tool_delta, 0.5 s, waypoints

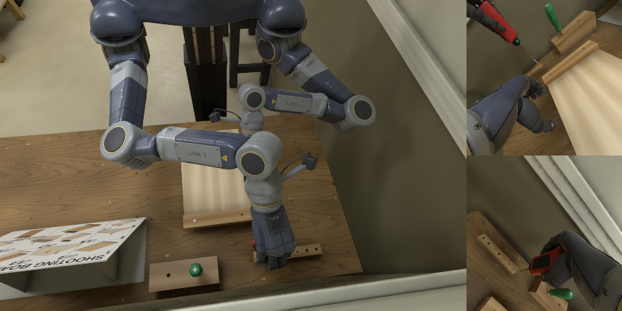R 100 565 77, -5 100 -6, 37 -4 -93, 34, tips -1 19 122, 19 66 124, 5 71 125, -13 76 122, -28 65 110. L 59 696 314, 0 100 0, -12 0 99, 64, tips 15 -7 124, 21 -86 125, 5 -86 125, -12 -86 122, -27 -88 109. Base. Camera 819, 2 89 46, 100 -2 0

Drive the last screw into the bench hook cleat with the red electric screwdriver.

R497457475503499500485t514546483i501477490m500485495r500494499l500500500 L500500500500500500499t500500500m500500500r500500500
